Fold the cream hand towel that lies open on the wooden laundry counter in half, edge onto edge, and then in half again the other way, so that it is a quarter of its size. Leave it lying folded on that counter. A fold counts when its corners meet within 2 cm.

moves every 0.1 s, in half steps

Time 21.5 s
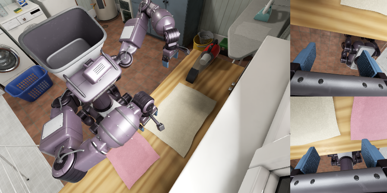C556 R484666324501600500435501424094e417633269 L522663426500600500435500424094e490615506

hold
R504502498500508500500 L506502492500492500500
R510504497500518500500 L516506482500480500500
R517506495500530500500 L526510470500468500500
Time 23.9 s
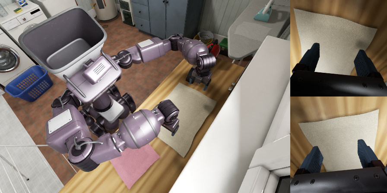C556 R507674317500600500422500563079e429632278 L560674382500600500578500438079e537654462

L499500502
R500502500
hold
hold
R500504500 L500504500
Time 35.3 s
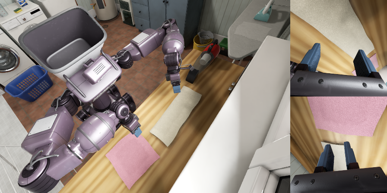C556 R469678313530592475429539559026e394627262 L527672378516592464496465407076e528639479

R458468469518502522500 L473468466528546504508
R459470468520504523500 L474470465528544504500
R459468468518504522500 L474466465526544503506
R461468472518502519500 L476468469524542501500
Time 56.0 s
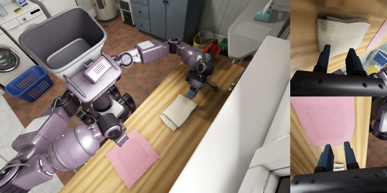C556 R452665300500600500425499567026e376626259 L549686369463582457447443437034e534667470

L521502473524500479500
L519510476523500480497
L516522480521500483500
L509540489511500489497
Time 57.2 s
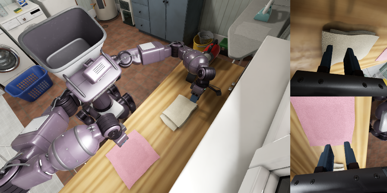C556 R452665300500600500425499567026e375625259 L552685365476593472440463429028e537666458

L479416527
L473418535
L474428533
L479444527
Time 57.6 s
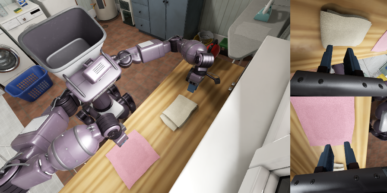C556 R451664300500600500425500567026e375625259 L547670371476593472440463429028e536658463

L484458520
L490476513
hold
hold
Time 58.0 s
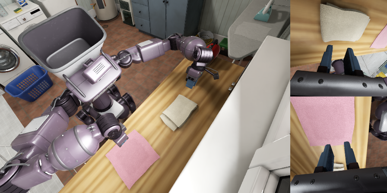C556 R452665300500600500425500567026e375625259 L545664374476593472440463429028e536656465

hold
L495504483503488500505
L489510466507474498514e507498475
L486518450511464496500
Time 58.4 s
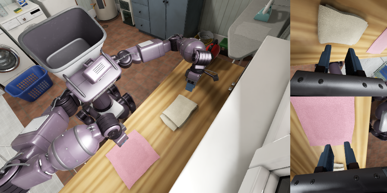C556 R452664300500600500425500567026e375625259 L544665371479594472447465423034e536656462

L483522444512458494518
L481524437514450496500
L479526430515446494510
L477528429516444492500
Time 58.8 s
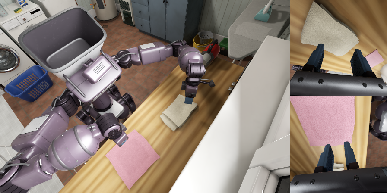C556 R452664300500600500425500567026e375625259 L540670357493597477478476406062e539658448

L479528430515444494510
L479526430515444494500
L476526430515444494510
L476526430516444492500e492484413
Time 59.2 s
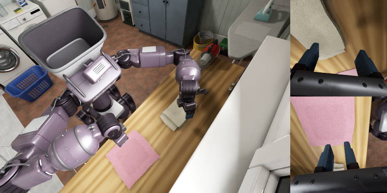C556 R452665300500600500425500567026e375625259 L534677339506599491524489403082e540659429

L478526431516444492510e488468415
L478524431513444493500e481462414
L476528433513444493500e474468413
L477540441513446493500e472488417
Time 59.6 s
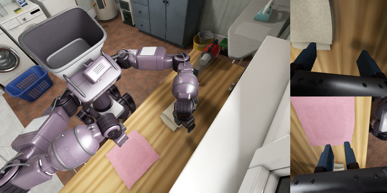C556 R452664300500600500425500567026e375625259 L529682324513599506561497421092e536652409

L480554448515448494500e472500422
L483558456514454496500e474500436
L486548466509464495500e477506449
L487532477505474497500e482510465
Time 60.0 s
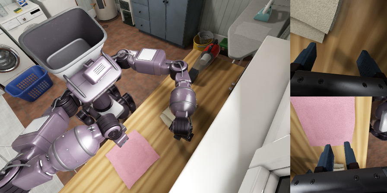C556 R452665300499600500425499567026e376626259 L526693316513597519582500442092e530653394

L491524485504482498500
L499516492503490500500
hold
L500498500
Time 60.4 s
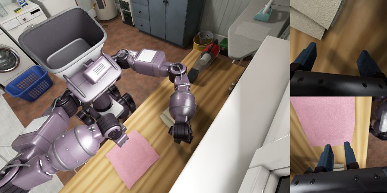C556 R452665300500600500425499567026e376626259 L525696314512597522587501450092e528654391

hold
R502502501500500500505 L500498503498502499500
R512508514498496493500 L502484514492510497500
R521510532494490485512 L503462528485518496500
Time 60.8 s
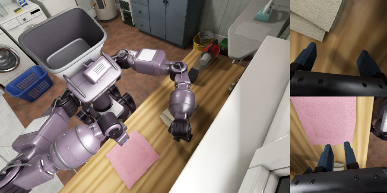C556 R453665301502600500425501566026e376626259 L525695315514597519585498447092e529653393

R529512548490486480500 L505440542478526495500
R536518554489484476516 L506436553474532495500
R541522561487482472500e547494509 L508448570471536492500
R545522566486480469509 L509464589471536492500
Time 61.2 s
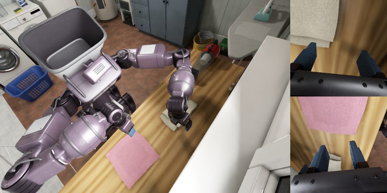C556 R461670315523597492419524554054e385625260 L527682329521597493567480429092e537648413

R547520570486478466500 L511474603469534494500e521486651
R547520570488478467510 L511480605471534495497
R545520569486480469500 L510486607472536493500
R546522567486480469509 L510488607472534493500
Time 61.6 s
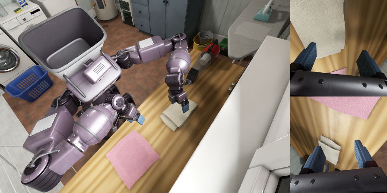C556 R471674330547587488421548537073e399626264 L529678352521592466545460420092e538646448

R545520566486480469500e571506526 L510486604472532493500
R542516566486480469509 L508486600474532495497
R542514566486480469500 L505500598475532493500
R544518567486480469506 L503520594475532493497
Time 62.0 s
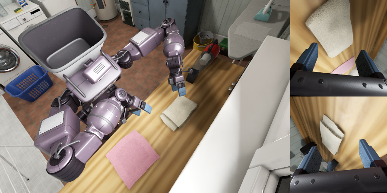C556 R480677343566574488428567521085e415628270 L530676372516583446526444421086e525639484

R539518561489482471500e567520535 L501532582477528494500
R532512553491484475503 L500534568478524495497
R523508539492488481500 L498530552484518495500
R517508526494492488500 L499524537490512497500
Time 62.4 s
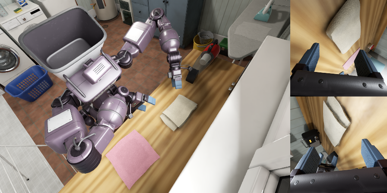C556 R487681356580559492441580507094e428633277 L530684388507572431508431428080e507630501

R512504514498496493500 L500512520494506498500
R503500505500498497500
L500500500
hold
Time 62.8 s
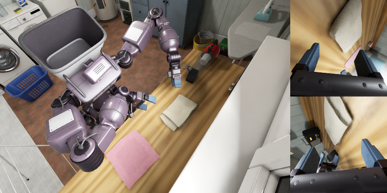C556 R488681357581558493443582506094e430634279 L530685390506571430506429429080e505629503

hold
hold
R507504498497492508493
R517506495495482516480
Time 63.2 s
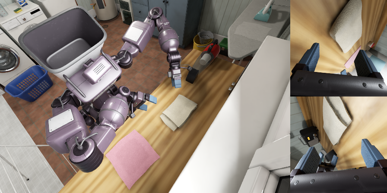C556 R489681357579561495439579502094e429633278 L530685390506571430506429429080e505629503

R523508493493474525500
R527510491491468528465e479474494
R529512489490464533500
R530512488490462535476
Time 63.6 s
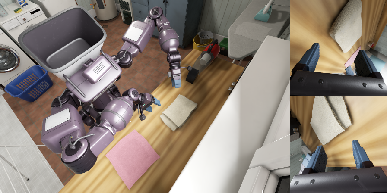C556 R495684355563577508425563480052e425629277 L530685390506571430506429429080e505629503

R533512488489460537500
R533510488489460537486
R530514488490460535500
R528522487491462534500
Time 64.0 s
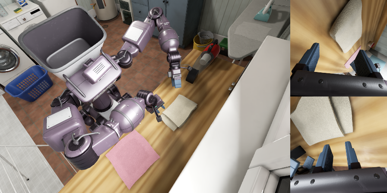C556 R501686352541590515421543456030e428627280 L530685390506571430506429429080e505629503

R523534487491466531500
R519542489493472525500
R515538491495480516500
R511528493496486512500
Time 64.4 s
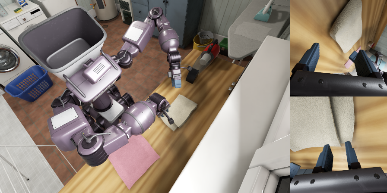C556 R506695349518597516426524437030e435634283 L530685390506571430506430429080e505629503

R504514498
hold
R498500499
hold
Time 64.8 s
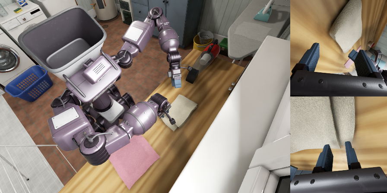C556 R507696349516597516427523435030e436635284 L530685390506571430506429429080e505629503

hold
hold
R500506500
R502518501501500498500
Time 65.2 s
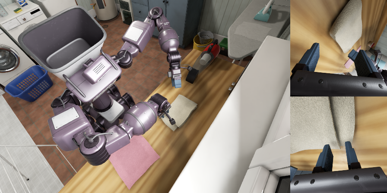C556 R507697349517597516427523435030e436635284 L530685390506571430506429429080e505629503

R503524502502500497500
R503522502
R500514503
hold
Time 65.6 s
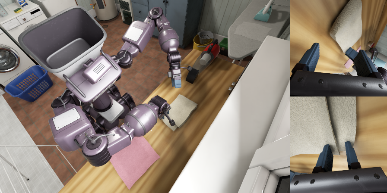C556 R507701350518597517427524436030e437638284 L530685390506571430506429429080e505629503

R500504500
R502504501
R502504501500500500494
R500502500
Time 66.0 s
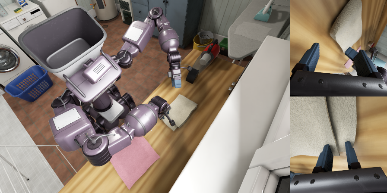C556 R507702350518597517427524436030e437639284 L530685390506571430506430429080e505629503

R497502498501500498490
R497502498504500495490
R497504498505500494493
R498504496508500493500
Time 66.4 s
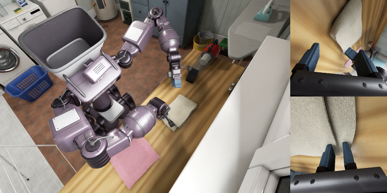C556 R507702349521596519429529436020e435639282 L530685390506571430506430429080e505629503

R497502498508500493491
R495502496506500492500
R497504498506500492492
R497504498506500492503
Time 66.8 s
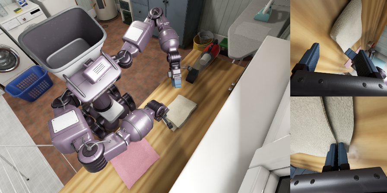C556 R506702349527593524431536438004e432641279 L530685390506571430506430429080e505629503

R498502496507500495500
hold
R500502500
hold
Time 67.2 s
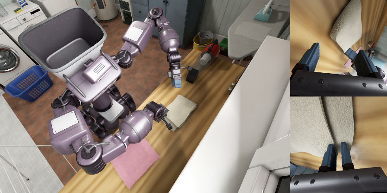C556 R506702348529592527431539439014e431642277 L530685390506571430506430429080e505629503

hold
hold
R500502500500500500500
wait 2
R500494500496500505520 L504502498500508500497
R500484503491500508538 L505504497500514500500
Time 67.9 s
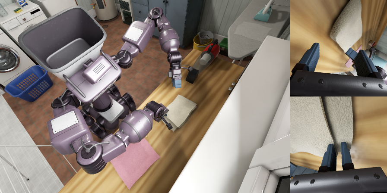C556 R506701348527593525431537438015e431642278 L530686389503571430503430429080e505629503

R503480505489500511500 L507504495500520500500
R508478506487500513539 L508502493500524500500
R510484510485500516500 L508506493500526500497
R513492513484500518512 L511508493500526500500
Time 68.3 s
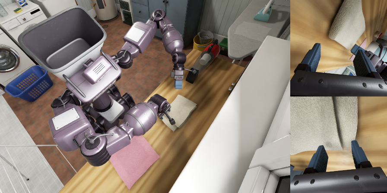C556 R507698350517598515427522435057e436637284 L532687388490571430490430430075e509632501

R513494516486500517500 L511506493500528500497
R512494514488500516500 L509504492500528500500
R508504509489500511500 L507506495500522500497
R505516507492500507500 L505504497500518500500
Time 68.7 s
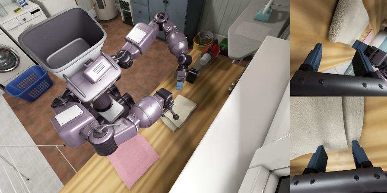C556 R509697353507600506426510434057e443635292 L533688387478571433479429433069e513634497

R503520502 L505502497500514500497
R503518500 L504502498500510500500
R500510500 L503502500500504500497
L500500500
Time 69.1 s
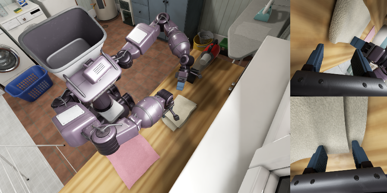C556 R510701353506600505426508434057e444637293 L534688387473571435474429434063e515636496

L498500499500500500497
R500502500
hold
hold
